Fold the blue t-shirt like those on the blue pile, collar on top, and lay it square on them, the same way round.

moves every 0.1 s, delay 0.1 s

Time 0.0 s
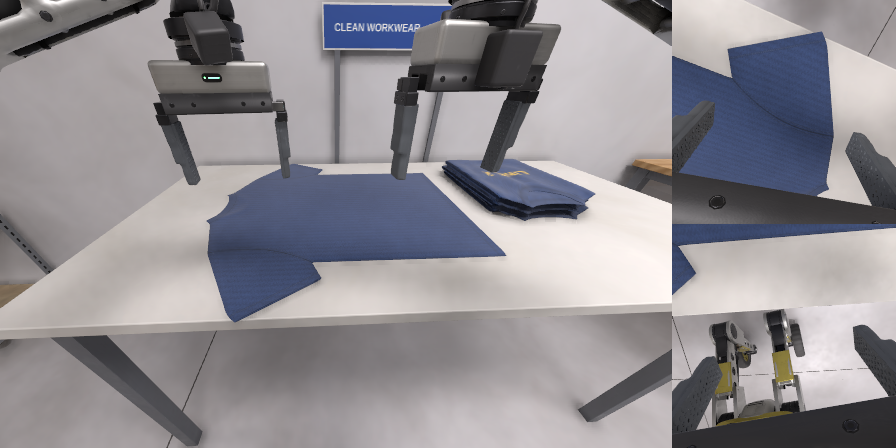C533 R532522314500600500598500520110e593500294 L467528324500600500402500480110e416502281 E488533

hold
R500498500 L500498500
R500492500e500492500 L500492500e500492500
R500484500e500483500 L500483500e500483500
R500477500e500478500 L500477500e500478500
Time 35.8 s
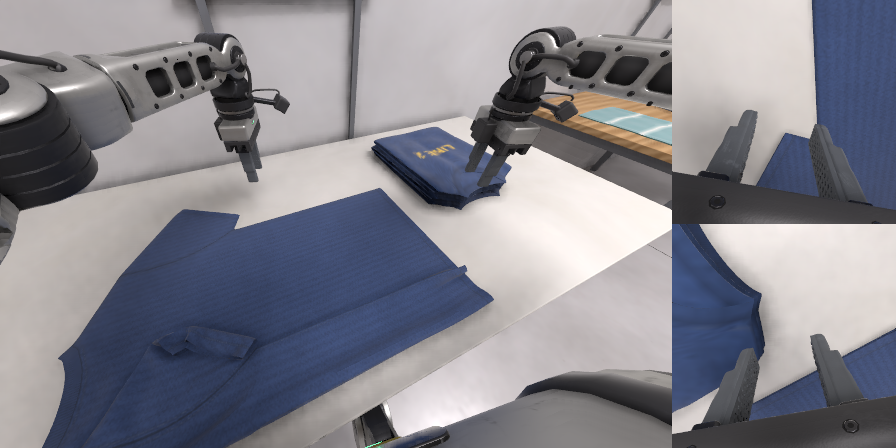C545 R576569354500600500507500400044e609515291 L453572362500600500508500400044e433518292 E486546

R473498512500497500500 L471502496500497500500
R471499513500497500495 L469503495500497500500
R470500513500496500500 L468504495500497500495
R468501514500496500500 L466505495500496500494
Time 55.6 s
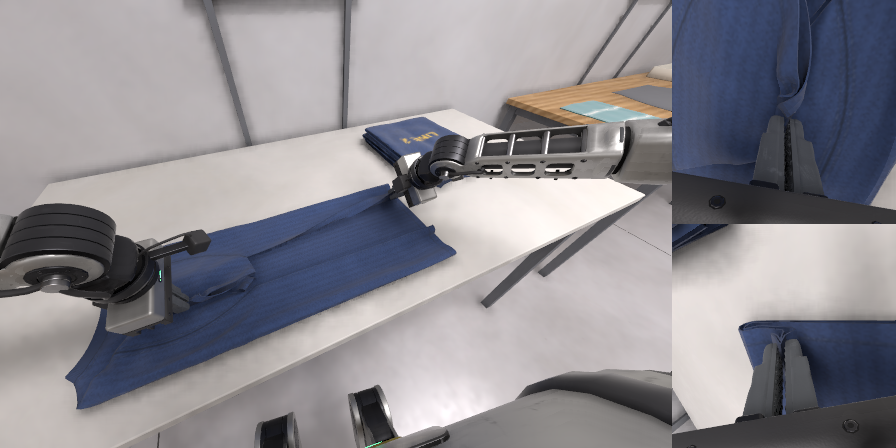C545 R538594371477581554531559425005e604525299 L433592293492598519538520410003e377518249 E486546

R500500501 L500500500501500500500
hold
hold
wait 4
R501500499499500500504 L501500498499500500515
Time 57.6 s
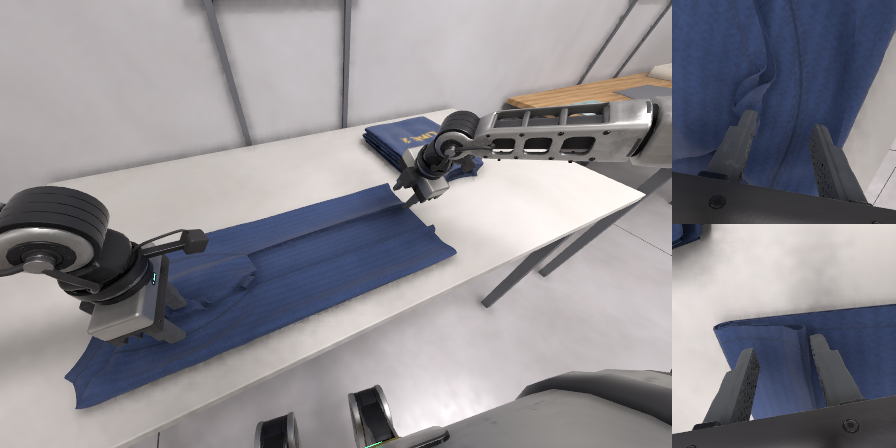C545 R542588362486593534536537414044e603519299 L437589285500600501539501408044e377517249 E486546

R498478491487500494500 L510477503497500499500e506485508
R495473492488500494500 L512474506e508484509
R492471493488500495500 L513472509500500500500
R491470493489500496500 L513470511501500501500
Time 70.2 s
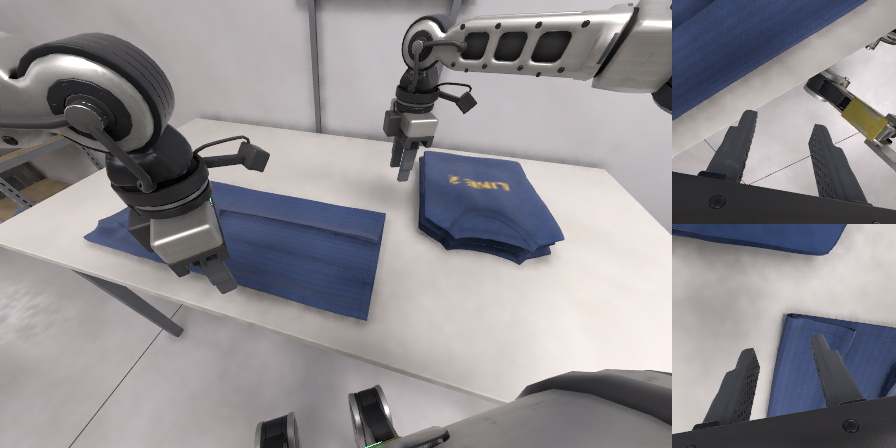C545 R533566354500600500505500400044e588508308 L463566292500600500551500414044e396501269 E486546

R495505499500516500500 L522504500500493500500
R495505499500517500500 L523504500500493500500e521492513
R495505498500517500500 L523504500500494500500e521494513
R495505498500518500500 L522505501500493500500e520497513
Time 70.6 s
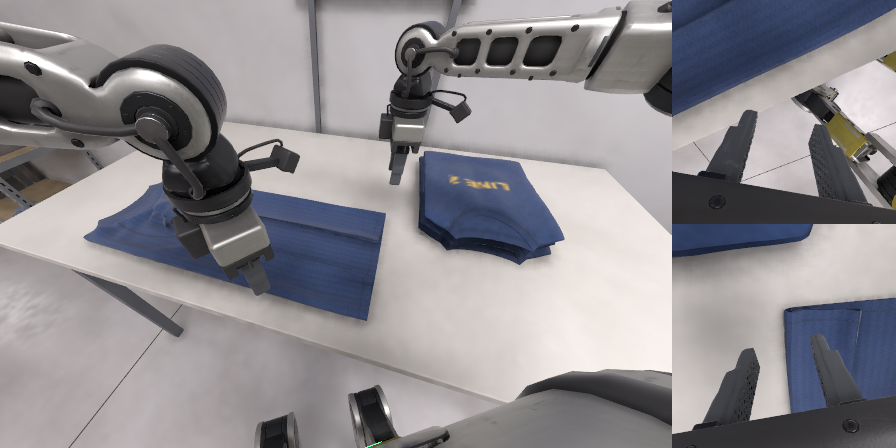C545 R530568353500600500480500402044e587508308 L473567292500600499559500419044e405498275 E486546

R495506499500518500500 L522505501500493500500
R495507499500518500500 L521506500501493500500
R496507498500519500500e497498501 L521506500501493499500
R496507498500519500500e496497501 L520507500500493499500
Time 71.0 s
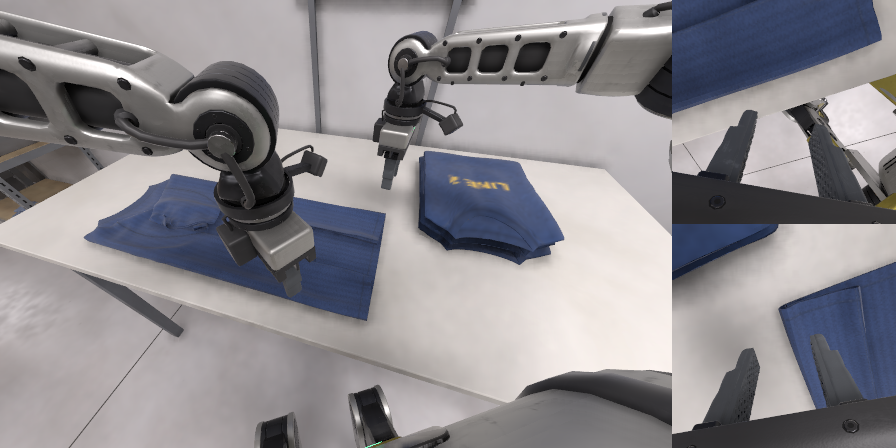C545 R528571353500600500453500412044e585508309 L483570292500600500567500426044e414498280 E486546

R495507499500519501500 L519508500500492500500
R496508499500520500500 L519508500500492500500
R496508499500520500504 L518508501500493500500
R496509499500519500500 L516509501500493500500
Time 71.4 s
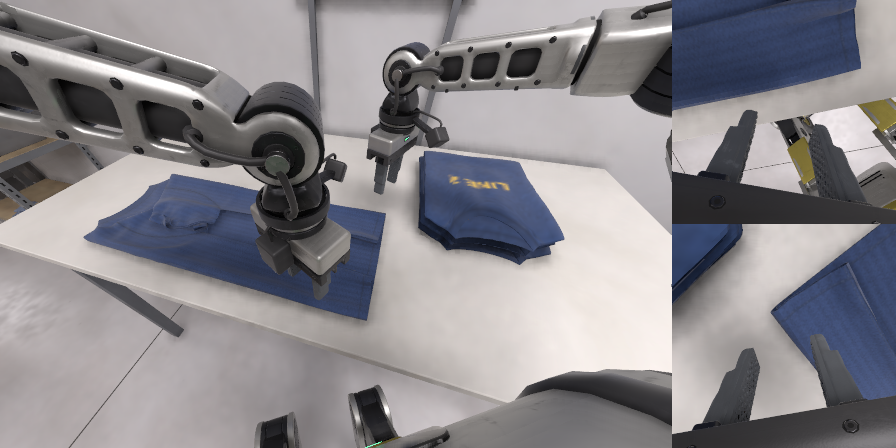C545 R526575352500600500429500429047e584508310 L491573292500600500576500434044e422498284 E486546

R497510499500519500500 L516510501500492500500
R497509499500519500497 L515510501500492500500
R497509499500519500500 L513510501500493499500
R497510499500519500500 L512510500500493499500
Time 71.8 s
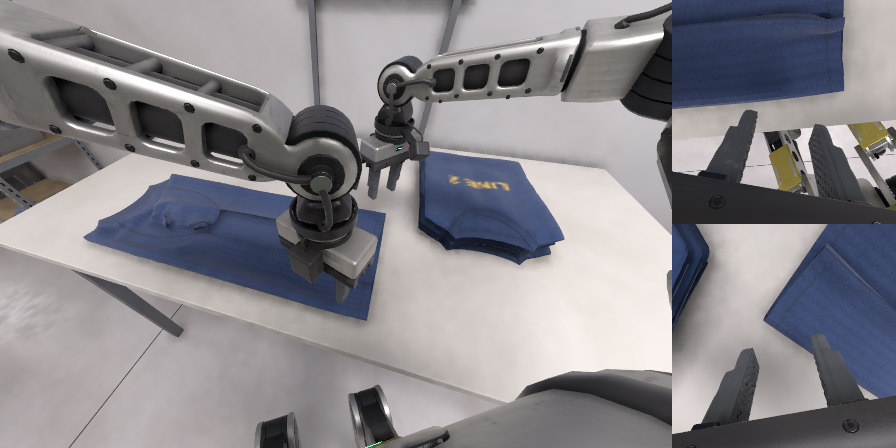C545 R525579352500600500412500452045e582509311 L497578293500600500583500444044e429500286 E486546

R498510499500518500500 L511510501500493500500
R498510499500518500500 L510511501501493500500
R498510499500518500500e497499501 L510511501501493500500
R498510499500517500500e497499501 L509510500500494500500
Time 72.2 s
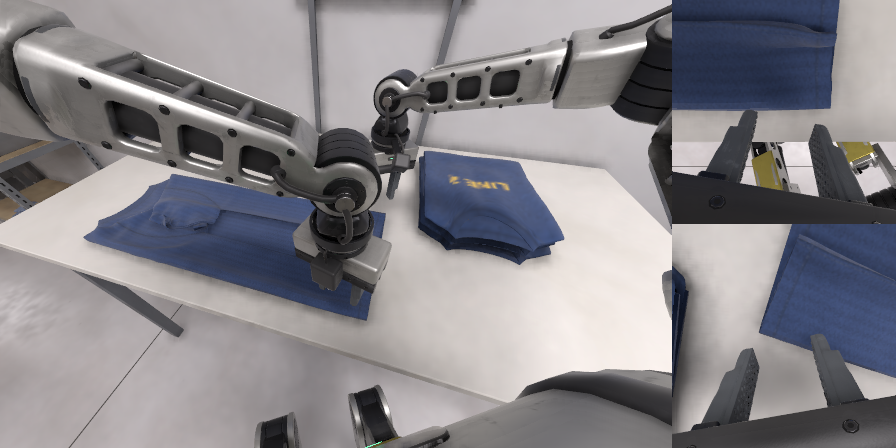C545 R524583351500600500402500478045e581509311 L502582293500600500588500453044e435502288 E486546

R498510499500516500500e497500501 L507511500500494500504
R499510499500515500500 L506511501500494500500
R499509500500515500500 L505510501500494500500
R499509500500514500500 L504510501500494500497
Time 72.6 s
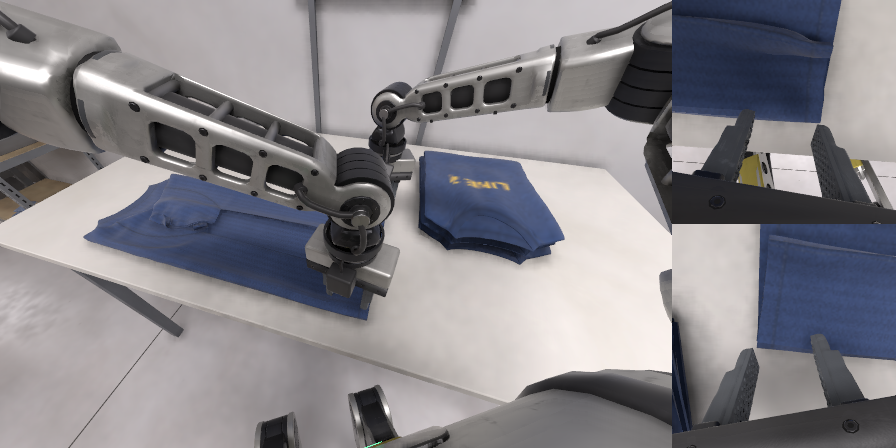C545 R523587351500600500400500502045e580510312 L505587293500600500592500461048e438504289 E486546

R499509500500513500500 L504510501500495500500
R500509500500512500500 L504509501500495500500
R500508500500511500500 L503508501500495500500
R499507500500510500500 L501508500500496500500
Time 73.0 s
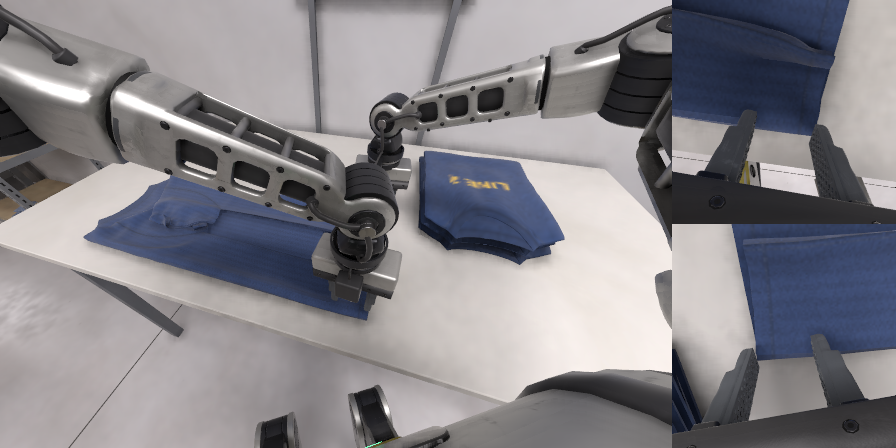C545 R523591351500600500402500520045e579511313 L506591294500600500595500469045e441506290 E486546

R499506499500509500500 L501507500500497500500
R500504499500506500500 L501504500
hold
hold
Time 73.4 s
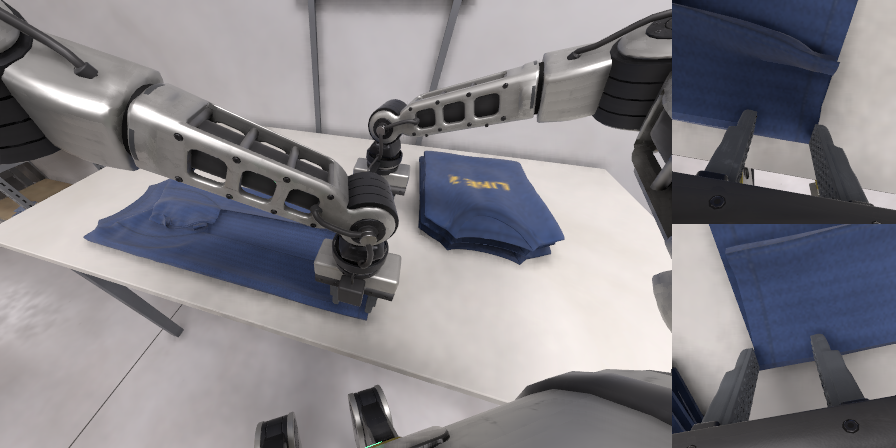C545 R523593351500600500404500529045e579512313 L506593294500600500596500471045e442507290 E486546

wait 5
R499502500 L500502500
R499505500 L500505499
R499507500 L500507499
R499508500 L499508499
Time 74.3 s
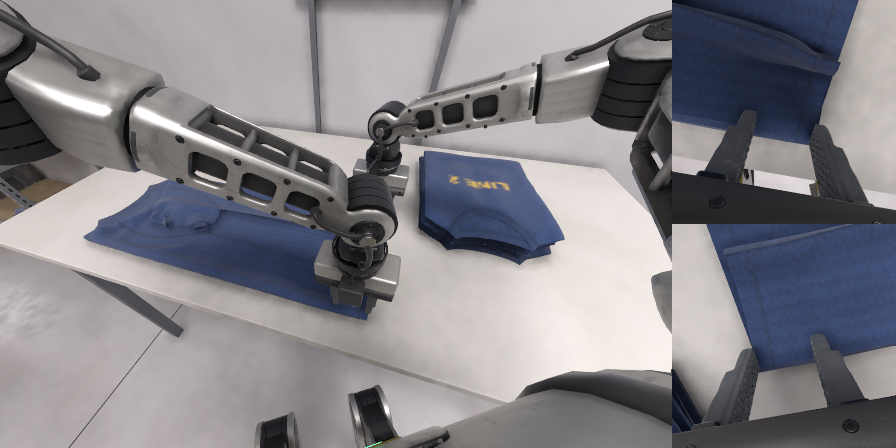C545 R523594351500600500404500529045e578512314 L507594293500600500596500471045e442508291 E486546

R499509500 L499508500
R499509500 L499508500
R499507499 L500507500
R499506499500500500496 L500506499500500499495
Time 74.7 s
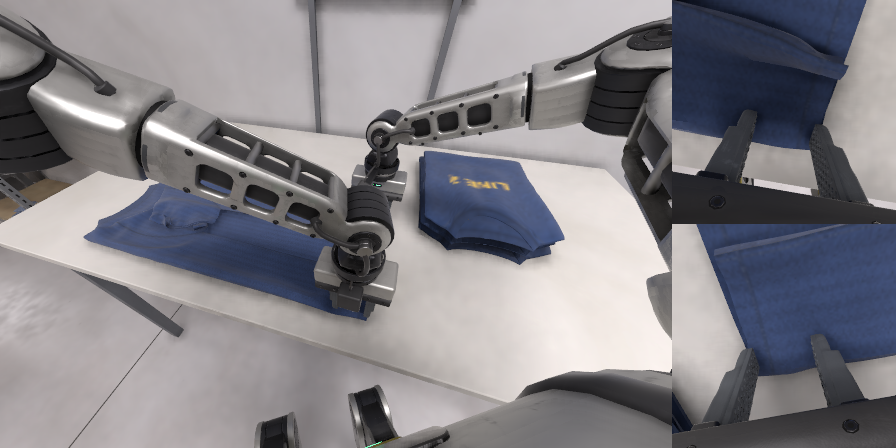C545 R522598351500600500404500529045e577514314 L506598293500600500596500471045e442509291 E486546

R500505499 L500504499
R501504499500500500495 L501504499500500500490
R502504499 L502504499
R503504499500500500495 L502503499500500501496
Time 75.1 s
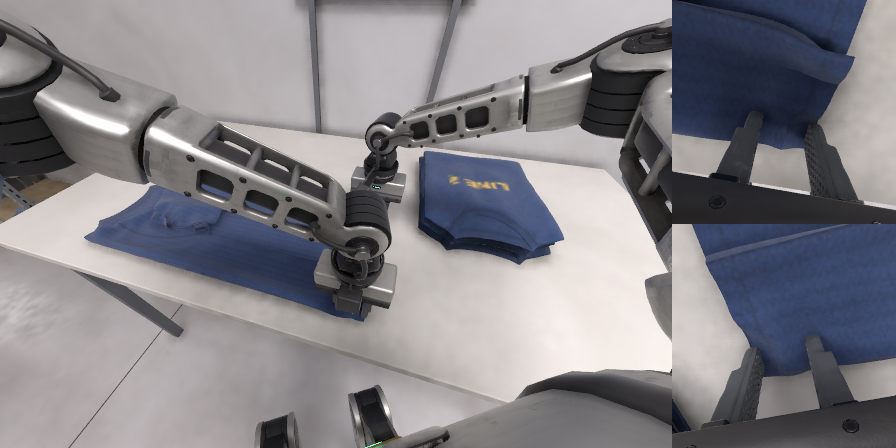C545 R522598351500600500404500529036e578514314 L507598293501600500596500471036e443510292 E486546

R504504499 L503503499
R504505499499500500495 L503504499499500500495
R504505499
R504504499499500500496 L502503499499500500495
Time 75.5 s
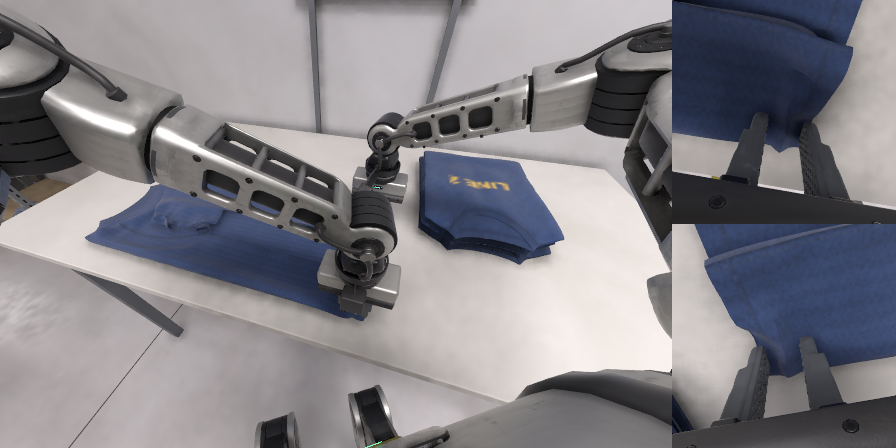C545 R523598351500600500404500529027e578514314 L508598293500600500596500471027e444510292 E486546

R505504498 L503504499
R504505498500500500495 L503504499500500500495
R504505499 L503503498
R504504499499499499495 L502504498499500500495
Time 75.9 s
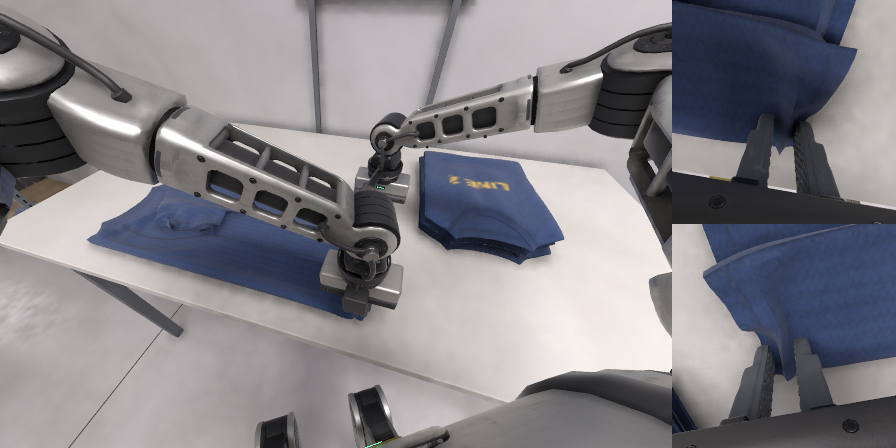C545 R524598350499600501404499529018e580514314 L509598293500600501596500471018e445510292 E486546

R504504498 L503504498
R504505499500500500495 L503504498499500500495
R505505499 L503504498
R505504499499500499497 L503504499500501500497
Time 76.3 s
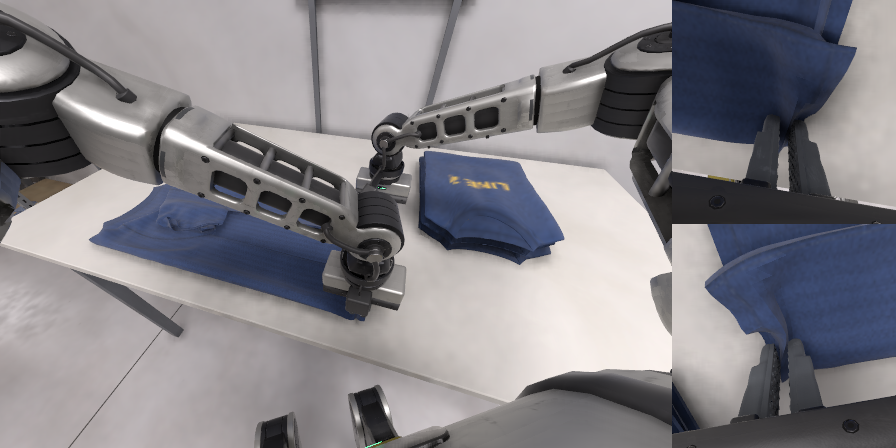C545 R525598350499600501404499529009e581514313 L509598293500600500596500472010e445510292 E486546

R505505499499500499500 L503504499
R504505499 L503504498
R505504498 L503504498
L503504499
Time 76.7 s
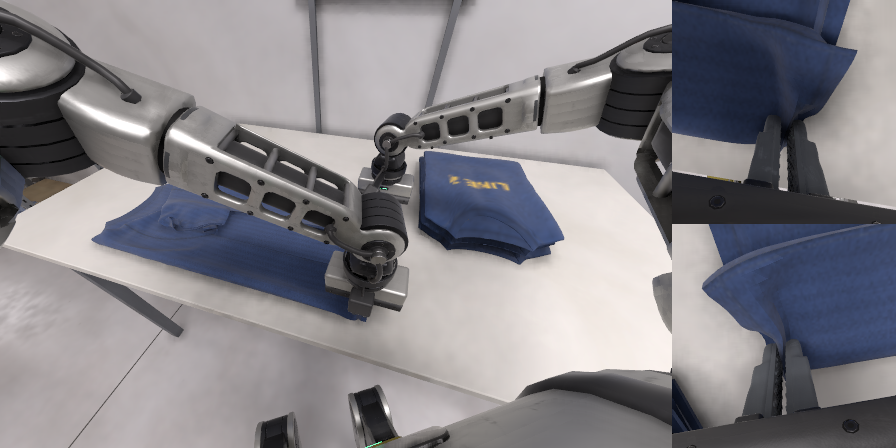C545 R526598350499600501404499528005e581514313 L511598292500600501596500471008e446510292 E486546

R504505499499500499490 L502504499499500500500
hold
hold
hold
hold
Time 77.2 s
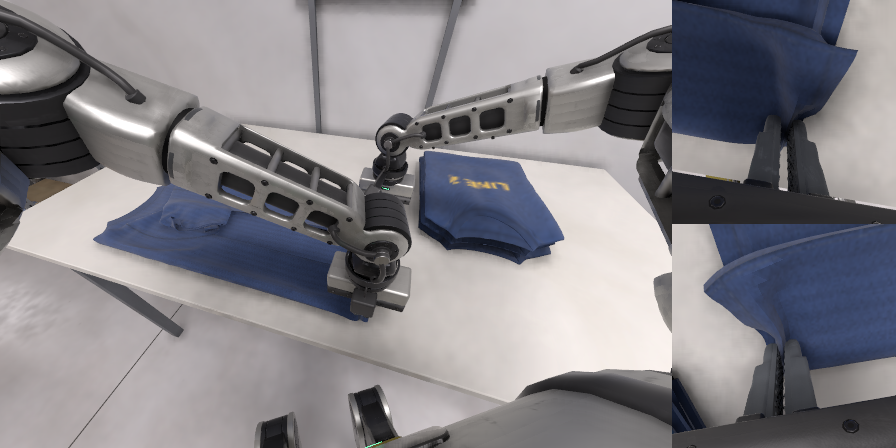C545 R526598350500600500404499528004e582514313 L511598292500600501596500471008e447510292 E486546

R503499499500501500500 L501499499
R503494499 L501493499499500501500
R502489500 L501488499e502489497
R501484500500500501500 L501485499500500501500e501488497
R501482500 L501482500
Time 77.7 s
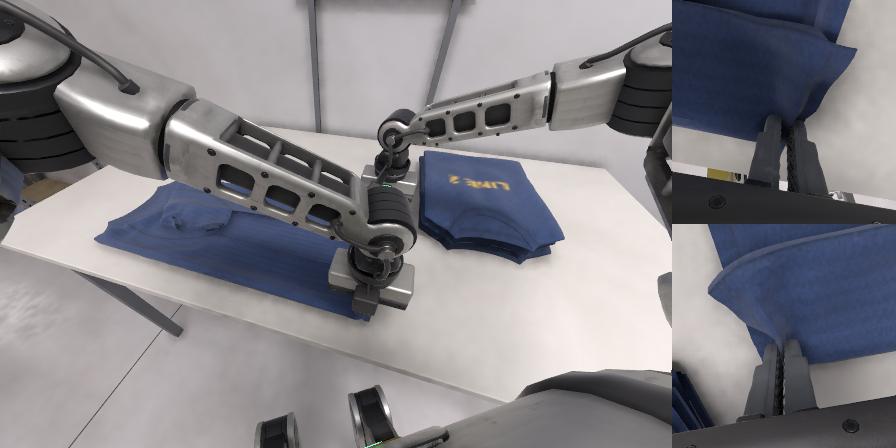C545 R527595349499600500404499529004e583512311 L511594292499600500596501471007e447507290 E486546

R502481500500500501500 L502481500500500501500
R501480499500500501500 L500480500501500502500
R502478499500500502500 L502478499
R502477499501499502500 L501477499501500502500
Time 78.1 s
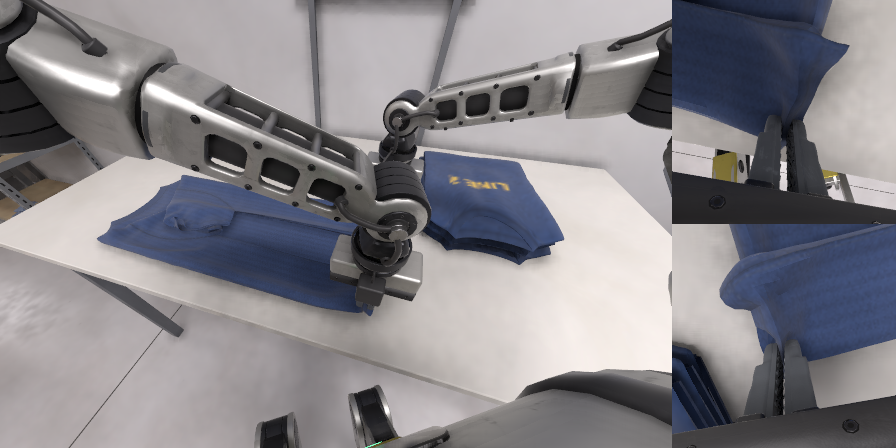C545 R528586349498600501404498529004e586509309 L512586292498600501596503471007e446502289 E486546

R502475500501499502500 L502476499500500502500
R502474500501500502500 L502474499500500503500
R502473500501500503500 L502473499501500503500
R502472499500500503500 L503472499501500504500
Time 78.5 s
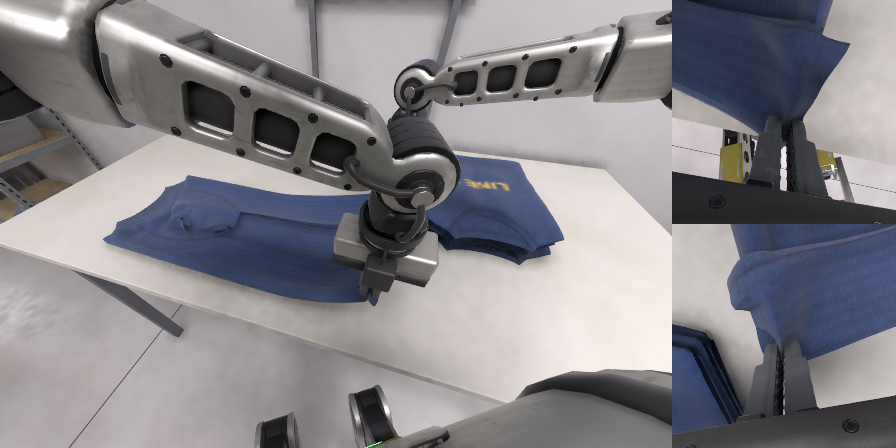C545 R529575349494600502404494529004e590506306 L512575291495600502596506471007e447497287 E486546

R503472499500500503500 L503472500501500504500
R503472499501500503500 L503472499501500503500
R503473499501500503500 L503472499501500503500
R502473499501500503500 L502473499501500504500
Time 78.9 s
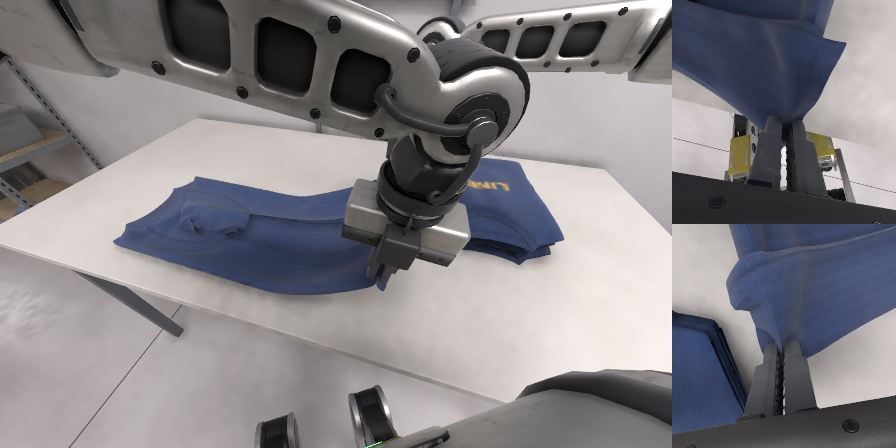C545 R530563348490599503405489528004e593503302 L514563291490599503595510472006e449491284 E486546

R502473500501500504500 L502473500501500504500
R502474500501500504500 L502474499501500504500
R502475500501500504500 L502475499501500504500
R501476500501500503500 L501477500501500503500
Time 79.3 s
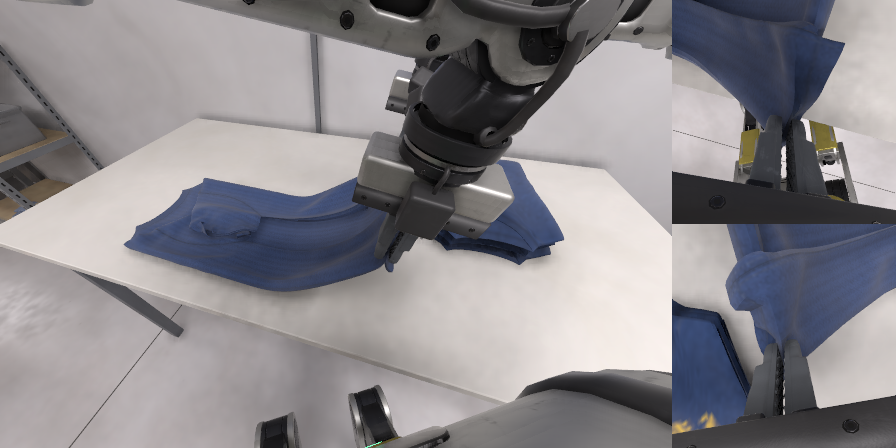C545 R531551348484599505405484528004e595501300 L515551291484599505595516472006e452486280 E486546

R500477500501500503500 L501478500501500503500
R500479500501500503500 L500479500500500503500
R500480500501500503500 L500480500500500503500
R500482500501500502500e499493496 L500482500501500502500
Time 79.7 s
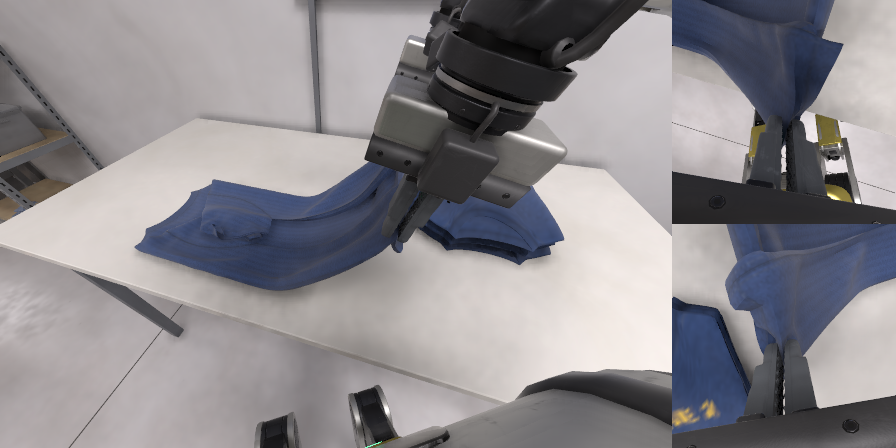C545 R531541348480598506406479528004e596499298 L515541291480598506594521472006e455483277 E486546

R499484500501500502500e499493496 L499484500501500502500
R499485500501500502500 L499485500501500502490
R499486501500500502500 L500486500500500502500e503498499
R499487501500500502500 L500488500500500502500e503502502
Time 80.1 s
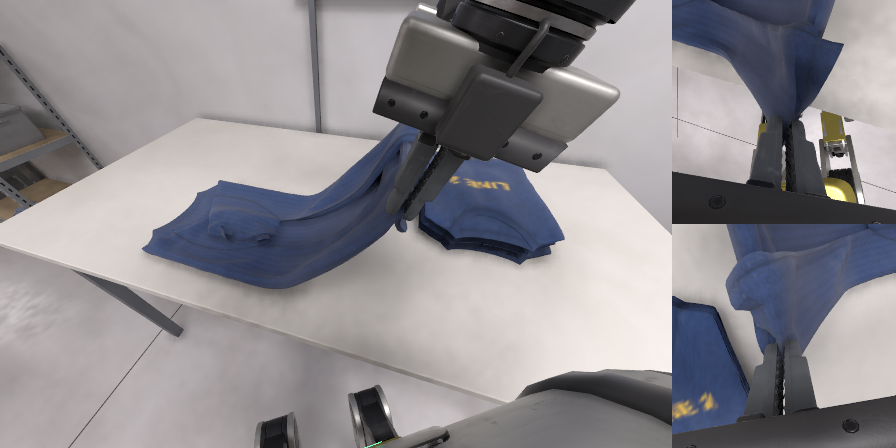C545 R531534348477597507407476528004e596496297 L515534291477597507593524472005e456481276 E486546

R499490500501500502500 L499490500e502503502
R500494500 L499494500e501502501
hold
hold
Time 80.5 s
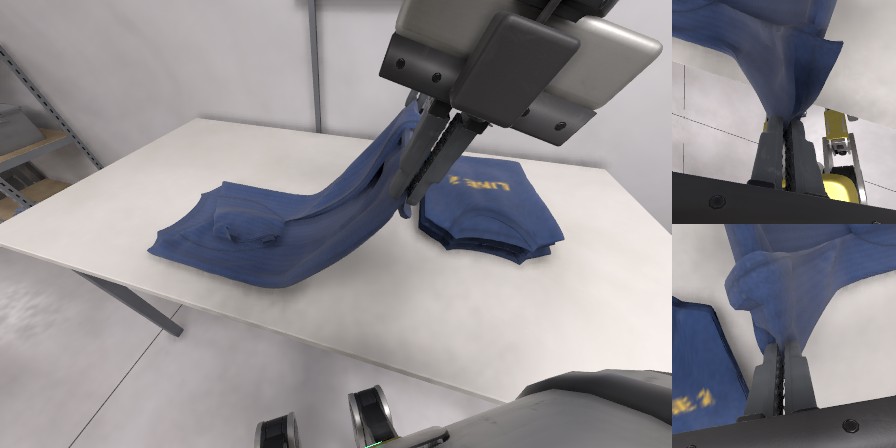C545 R531531348475597508408474528004e596496296 L514530291476597507593525472005e456482276 E486546

hold
hold
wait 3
R493501503501500500500 L493501504e494496498
R485502507502500500500 L486502507e487495498
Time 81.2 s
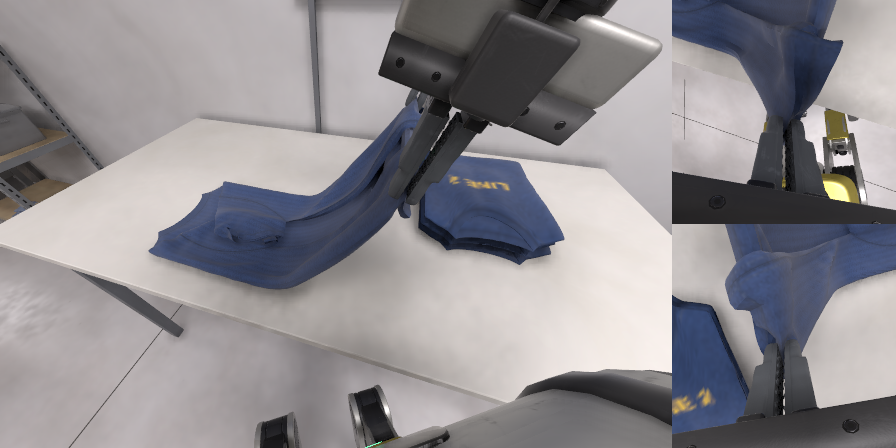C545 R529531349475597508408474528004e595496297 L513531291476597507593525472005e455481276 E486546

R479502510503500499500 L479502509e483494498
R477503511503500499500 L477502511
R475503511504500499500 L474503512
R473503512504500499500 L472503512
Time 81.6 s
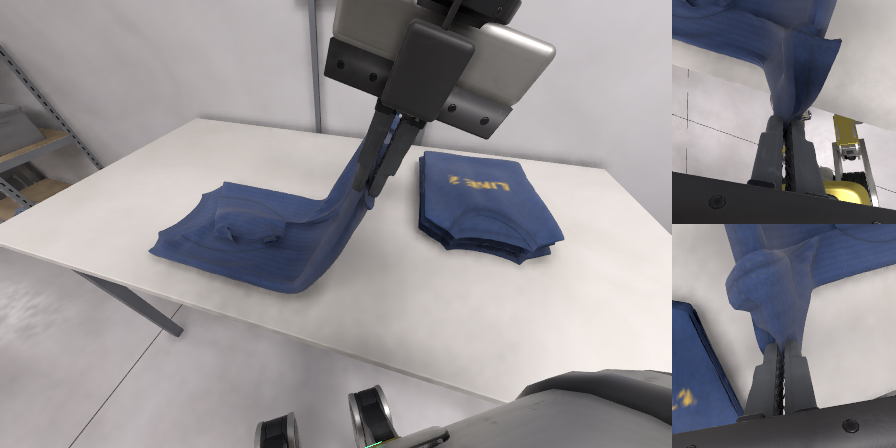C545 R520532353477597512407474526004e587493301 L504532296476597507593525472005e446480276 E486546

R470503512504500500500 L471503511
R469503511 L470503511
R469504510501500500500 L469504510
R468505510 L468506509500500501500
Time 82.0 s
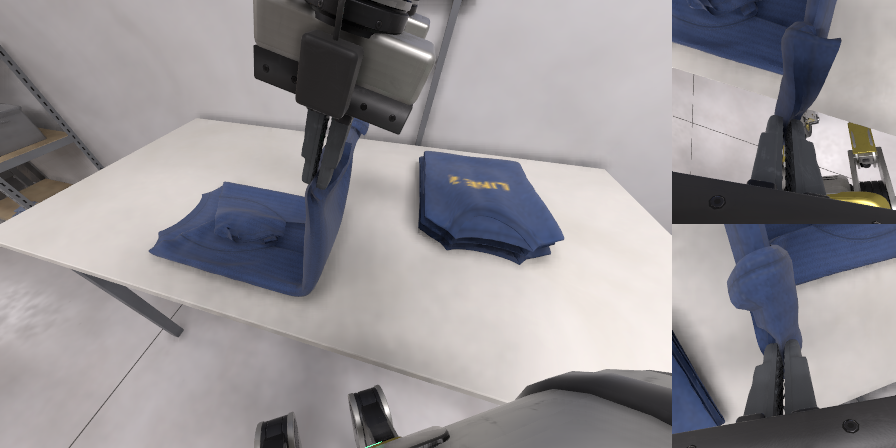C545 R507534358478596515407474526004e575492306 L490534301476597507593525472005e434482276 E486546

R468508509 L468508509
R469511508 L469511508500500500500
R471515508 L470515508
R472517509 L472517508
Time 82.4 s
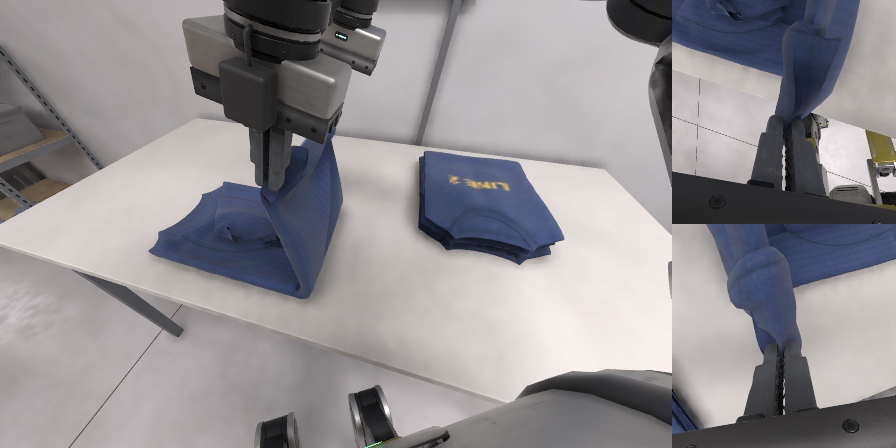C545 R493538362478596515407474526004e563494311 L477538305476597507593525472005e422485276 E486546

R474518508500500499500 L474518508500500499500
R476518507 L476518507
R479517506 L479516506
R483514505 L484513505
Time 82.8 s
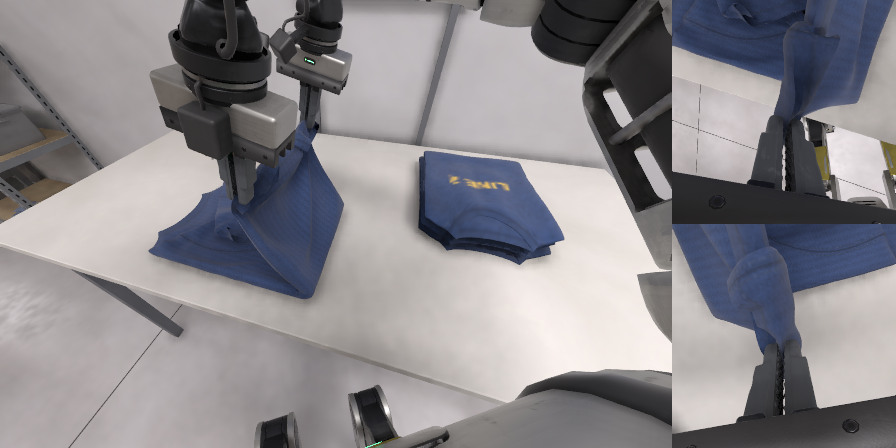C545 R483546365479597515406476526004e552498314 L467546308477597507593524472005e413490275 E486546

R491508503 L491508502
hold
hold
hold
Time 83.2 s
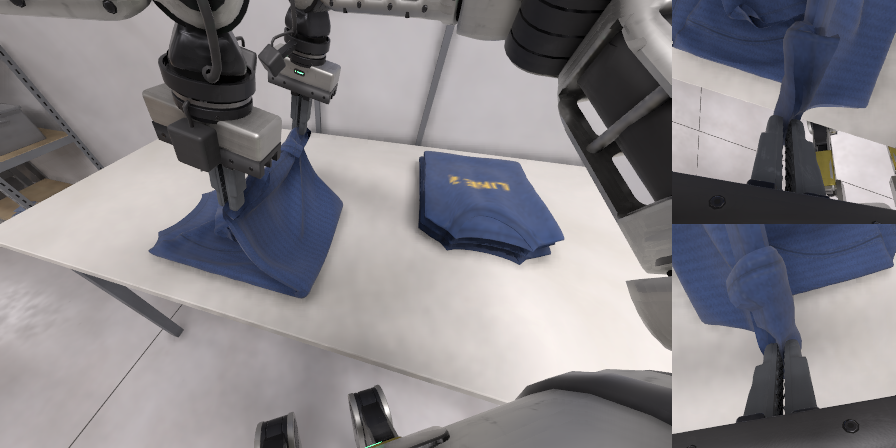C545 R480548366479597515406475526004e549499314 L464548308477597507593525472005e411491275 E486546

hold
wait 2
L500500501
R501500501500501500500 L501500501 B500500501
B500500503
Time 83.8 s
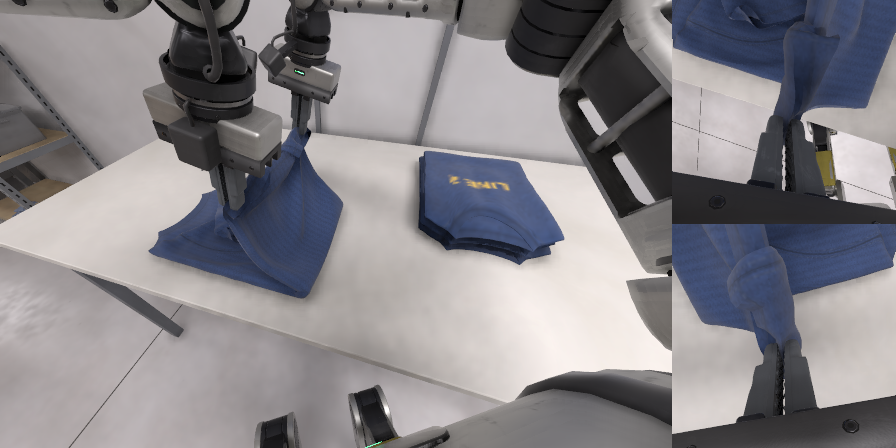C545 R481548366479597515407476526004e550499314 L464548309477597507593525472005e411491275 E486546

R502500500 L501500500499501500500 B500500505
R503500500 L502500501 B500500506
R505500501500501500500 L503500501500501500500 B500500508
R507500501 L504500501 B500500510
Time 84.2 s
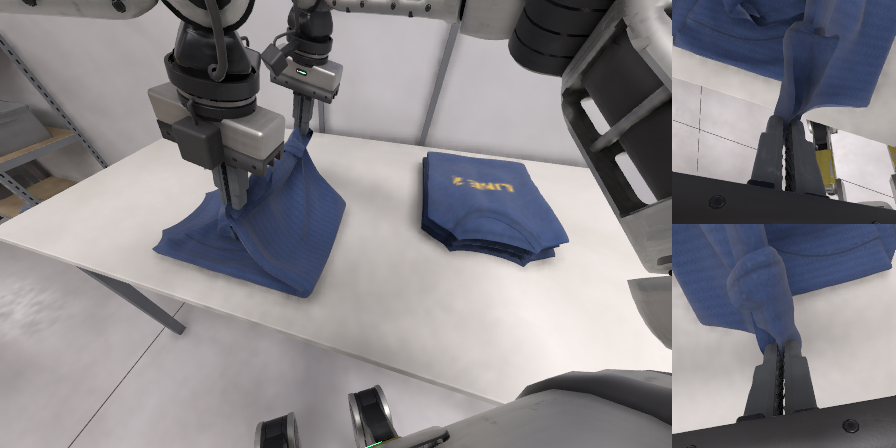C545 R482548366479597515407476527004e551499314 L465548309477597507593524471005e412491275 E486546

R508500501500502500500 L504500502500502500500 B500500511
R509500502 L505500503 B500500513
R511500502500502500500 L507500503500502500500 B500500515
R513500501500502500500 L508500502500503500500 B500500516
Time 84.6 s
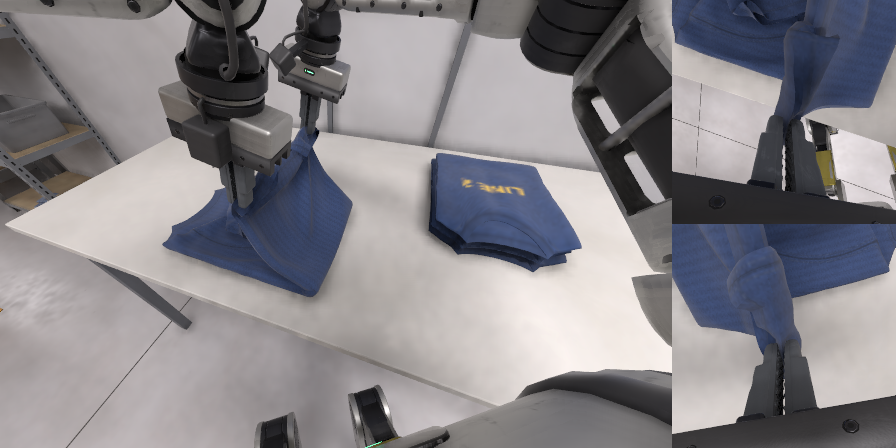C545 R486548367480597515408476530004e554499314 L468548310477597508592524469005e414491277 E486546

R514499501501503500500e512495497 L509500503500503499500e507497502 B500500517
R516499502501503500500e512494497 L510500504500503499500 B500500519
R517500501500503500500 L510500503500503500500 B500500520
R518501501500504500500 L511500503500504500500 B500500521
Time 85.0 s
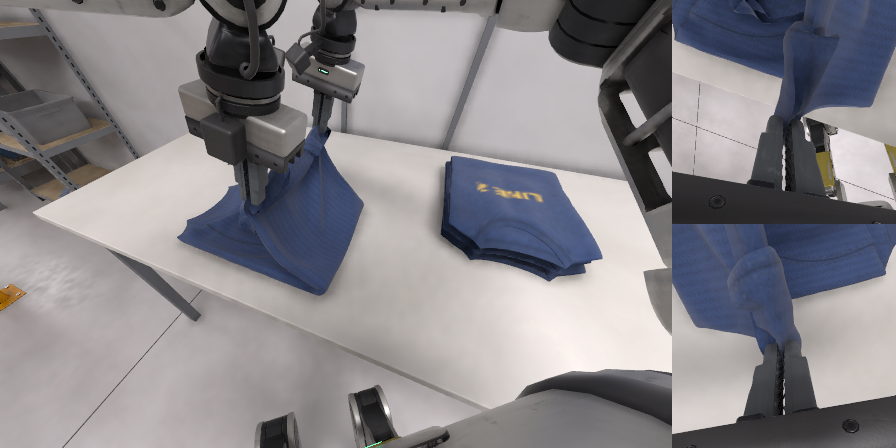C545 R493548367481597517409476534004e560497313 L472548311478597509590524465005e418491278 E486546

R520500501500504500500 L512500504500504500500 B500500522
R521499501500504500500 L513500504500504500500 B500500522
R522500501500504500500 L514500504500504500500 B500500523
R523500500500504500500 L514500504501505500500 B500500524
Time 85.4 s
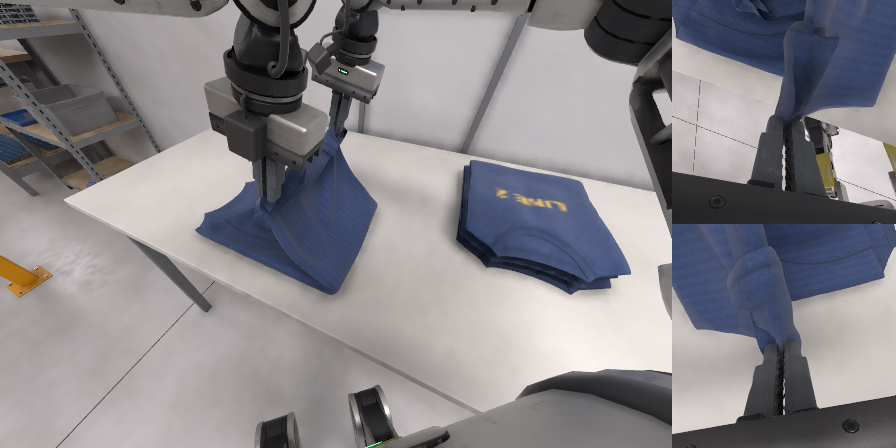C545 R502548367482597518411476539004e567497311 L477548313478597510588524459005e423491280 E486546

R523500499500504500500 L514500503501505500500 B500500524
R523499499500505500500 L515500503500505500500 B500500524
R524500499500505500500 L516500503500504500500 B500500524
R524500499500505500500 L516500503500504500500 B500500524
